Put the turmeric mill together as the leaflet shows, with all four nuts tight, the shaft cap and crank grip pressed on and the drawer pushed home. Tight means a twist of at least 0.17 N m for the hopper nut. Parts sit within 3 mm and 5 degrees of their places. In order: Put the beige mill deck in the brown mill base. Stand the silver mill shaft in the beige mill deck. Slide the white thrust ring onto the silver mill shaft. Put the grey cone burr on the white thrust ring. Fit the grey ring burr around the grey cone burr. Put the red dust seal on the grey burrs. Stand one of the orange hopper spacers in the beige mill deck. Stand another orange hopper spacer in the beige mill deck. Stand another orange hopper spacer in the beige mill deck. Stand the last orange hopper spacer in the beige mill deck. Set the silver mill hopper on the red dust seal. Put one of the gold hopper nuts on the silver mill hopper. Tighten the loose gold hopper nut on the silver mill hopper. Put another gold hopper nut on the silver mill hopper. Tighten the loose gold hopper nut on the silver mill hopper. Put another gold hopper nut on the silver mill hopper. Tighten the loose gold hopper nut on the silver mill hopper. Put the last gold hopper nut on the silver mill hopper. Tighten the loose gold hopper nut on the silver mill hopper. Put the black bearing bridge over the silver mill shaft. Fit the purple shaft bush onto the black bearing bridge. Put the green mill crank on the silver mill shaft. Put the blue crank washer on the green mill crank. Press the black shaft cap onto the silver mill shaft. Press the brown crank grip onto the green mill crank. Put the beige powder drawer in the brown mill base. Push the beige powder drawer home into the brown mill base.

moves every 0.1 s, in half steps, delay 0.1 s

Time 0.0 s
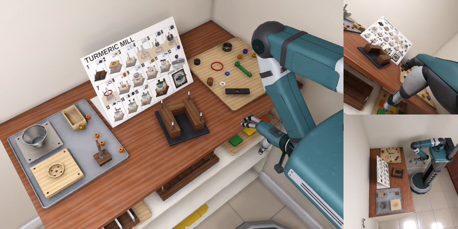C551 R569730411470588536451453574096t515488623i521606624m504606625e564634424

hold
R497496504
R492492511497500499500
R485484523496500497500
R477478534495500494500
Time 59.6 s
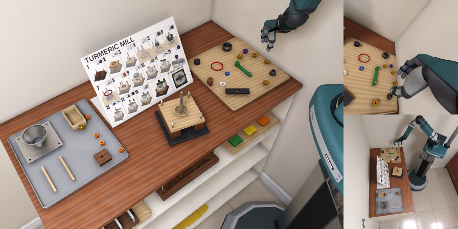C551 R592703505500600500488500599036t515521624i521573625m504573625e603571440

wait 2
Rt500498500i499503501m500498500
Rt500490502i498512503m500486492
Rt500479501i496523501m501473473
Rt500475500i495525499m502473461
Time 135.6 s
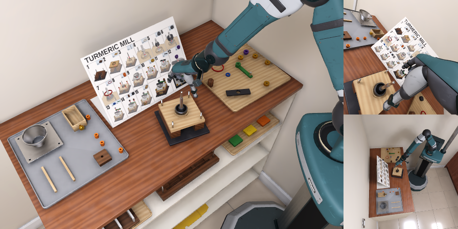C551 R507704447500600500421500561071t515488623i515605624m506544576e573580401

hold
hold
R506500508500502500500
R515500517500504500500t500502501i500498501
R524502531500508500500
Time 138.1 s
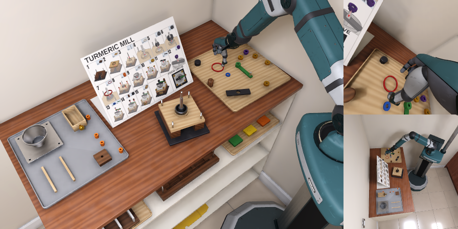C551 R550739523500600500465500594042t515508623i515587624m506543574e583618445

R505536524500502500500t500502501i500496498
R502526517t500507501i500492498m500500497
R501518511t500497500i500502498m500500501
Rt500498500i500502500
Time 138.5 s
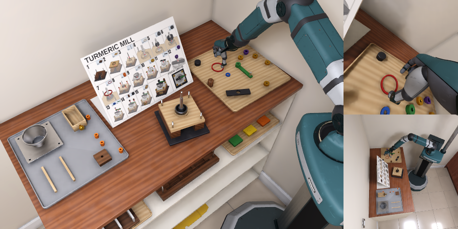C551 R550745527500600500466501594035t515512623i515580622m506544572e583625448

Rt500502500i500499500m501500500
Rt501511500i501490500m500500497
Rt501512499i501488499
Rt500493498i500504495m500500502
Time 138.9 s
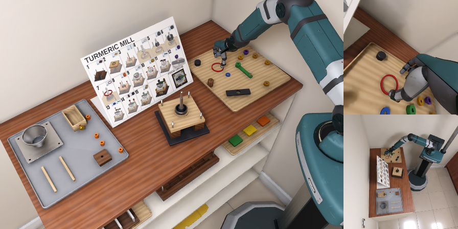C551 R550745527500600500466500594027t516517623i516575621m506544571e583625448

R499502498t499492493i499508494
R499506498i499507492m500500503
R500510496t499498493
R500510496503500501500t500502497i500501500
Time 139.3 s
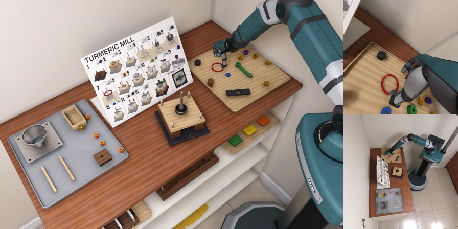C551 R550746527500600500466500594038t515510616i515582613m506544574e583626448

R500510496t500505498i500496500m500500499
R500508496t500502499i500498500m500499500
R499506498t500505499i500495498m500500499
Rt501507498i501493497m500500497
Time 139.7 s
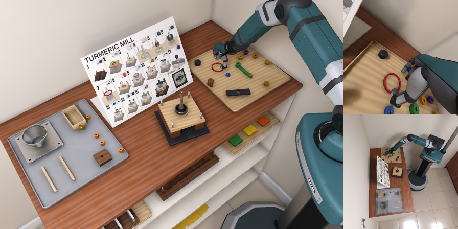C551 R550748526500600501465499594033t515513614i515579613m506543574e583626448

Rt501509498i501492497m500500497
Ri501495498m500500497
Rt499494498i499508501m500500503
hold
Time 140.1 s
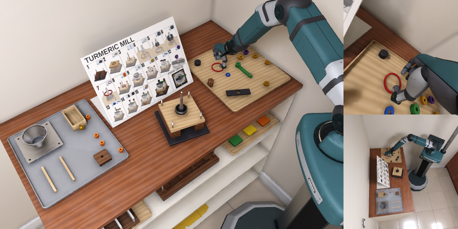C551 R550748526500600501465499594023t516521612i516573611m506543571e583627448

Ri499508501
hold
hold
R502504499t500498502i500502502
R501508497
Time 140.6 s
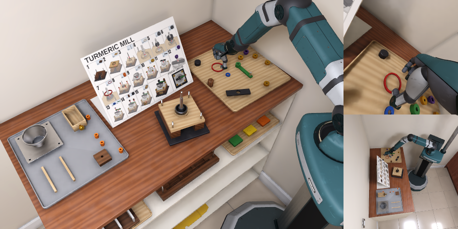C551 R550748526500600501465499594034t515513611i515581612m506544574e583627449

R499512498t500498502i500501502
R500512500
R500510500
R500508500
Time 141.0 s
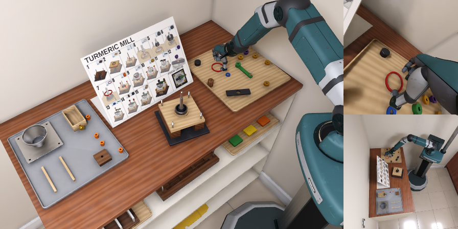C551 R550750526500600501465499594037t515511613i515583614m506544574e583629449

hold
hold
hold
hold
R500504500
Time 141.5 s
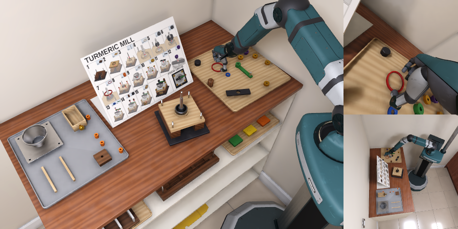C551 R550751526500600501465499594037t515511613i515583614m506544574e583629449

R500508500
R500508500
R498506501
hold
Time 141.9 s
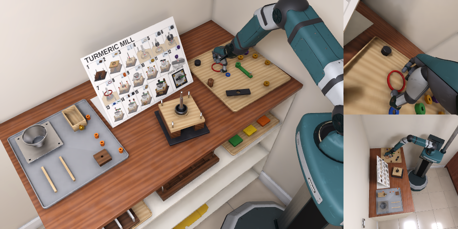C551 R550753526500600501465499594037t515511613i515583614m506544574e582631449

R500502500
R500502500
R500504500
hold
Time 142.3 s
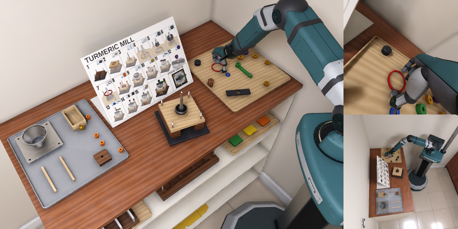C551 R550753526500600501465499594037t515511613i515583614m506544574e582631450

R500504500
hold
R501502497
R501504497
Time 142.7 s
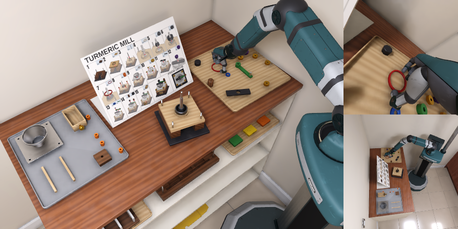C551 R550754526500600501465499594037t515511613i515583614m506544574e582631450

hold
hold
Rt501504496i501495493
R500502500t501505494
hold
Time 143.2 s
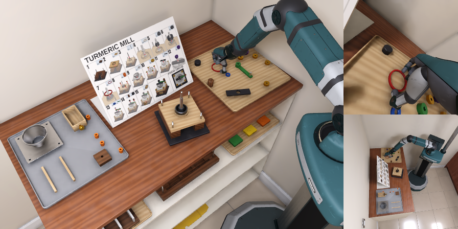C551 R550754526500600501465499594032t516514610i516579609m506544574e582632450

Rt500502498i500501500
R500502500t499500502i500497500m500500499
Rt499501503i500496500m500500497
R500502500t500501501i501495498
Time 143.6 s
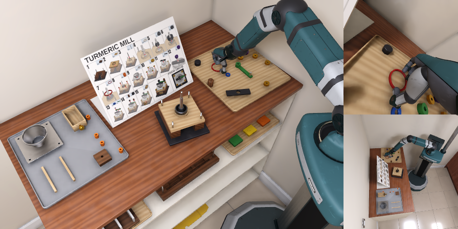C551 R550754526500600501465499594032t515514609i516579608m506544573e582632450

R499504498t501503499m500500497
Rm500500497
R500502500i500497499m500500497
Rt500503500m500500497
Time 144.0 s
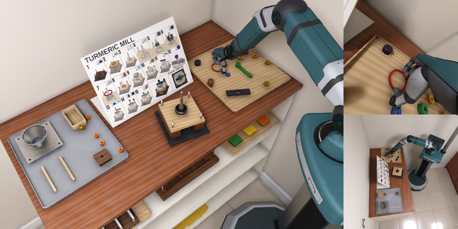C551 R550755526500600501465499594032t516514609i516578608m506544569e582632450

hold
Rm500500498
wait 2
R500498500
R500494500t500502500i500497500
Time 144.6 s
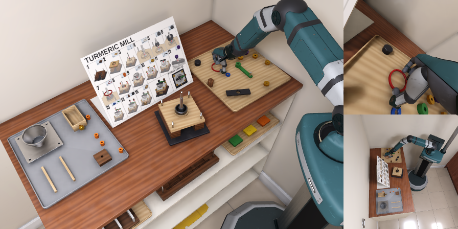C551 R550754526500600501465499594032t516514609i516578608m506544567e582632450

R500492500t500501500i500499500
R500492500t500499501i500501502
Rt500499502i500502503
Rt500498502
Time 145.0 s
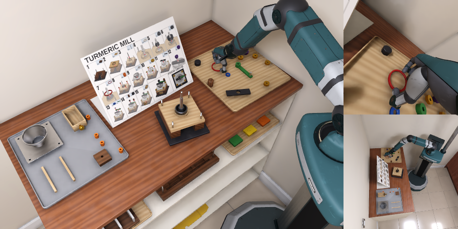C551 R550753526500600501465499594033t515513610i516579609m506544567e582631449

Rt500499501m500500503
Rm500500505
Rm500500506
Rt500500499
Rm500500503
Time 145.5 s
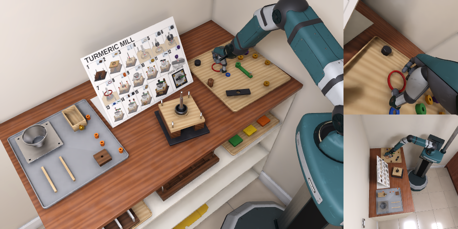C551 R550753526500600501465499594034t516512611i516580611m506544572e582631449

Ri499501500
hold
R499502498
R499506498
R499508498
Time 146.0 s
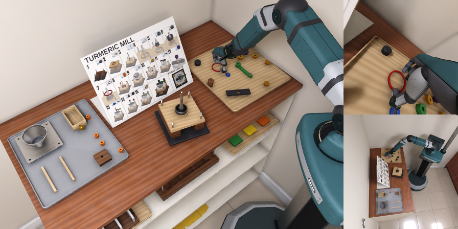C551 R550754526500600501465499594035t516513610i515581611m506543574e582631450

R500508500
R502508499
R502508499
R500506500
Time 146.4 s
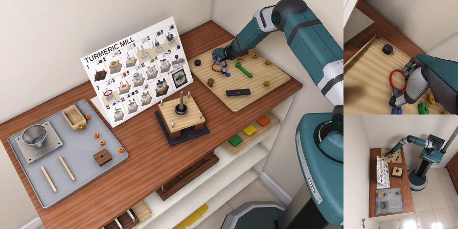C551 R550755526500600501465499594035t516513610i515581611m506543574e582632450

R500506500t499500501
Ri500499501
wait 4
R499506498
hold
Rt498501501
hold
hold
R500506500t500502500i501497500
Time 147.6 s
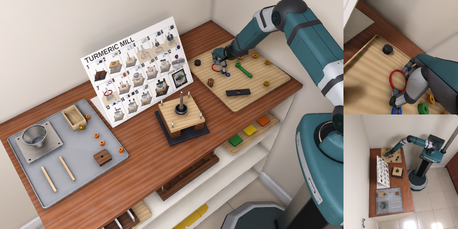C551 R550755526500600501466499594034t515513610i515580611m506543574e582632450

Rt500504500i501496500m500500497
hold
R499504498m500500497
Rm500500497
Rm500500497
hold
